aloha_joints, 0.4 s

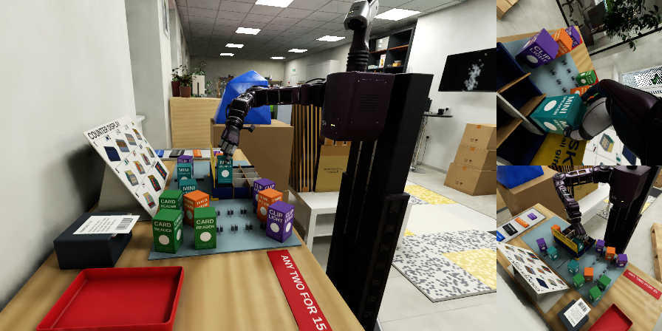R joints 84 45 -95 113 73 -41 -23, 488 -34 150, 41 -1 -91, 2 100 -1, 31, tips 13 9 104, 13 68 105, 5 38 53, -8 35 47, -18 35 42. Torso joints 752. Base. Camera 583 772 386, -21 -93 -30, -98 21 4
[1.468, 0.779, -1.666, 1.978, 1.274, -0.715, -0.406, 0.39, 0.013, 0.009, 0.104, 0.013, 0.068, 0.105, 0.005, 0.038, 0.053, -0.008, 0.035, 0.047, -0.018, 0.035, 0.042, 0.752, 0.000, 0.000, 0.000]

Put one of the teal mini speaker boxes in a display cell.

[1.444, 0.779, -1.670, 1.976, 1.241, -0.698, -0.394, 0.20, 0.014, 0.025, 0.102, 0.015, 0.051, 0.103, 0.005, 0.038, 0.053, -0.008, 0.034, 0.047, -0.018, 0.035, 0.042, 0.752, 0.000, 0.000, 0.000]
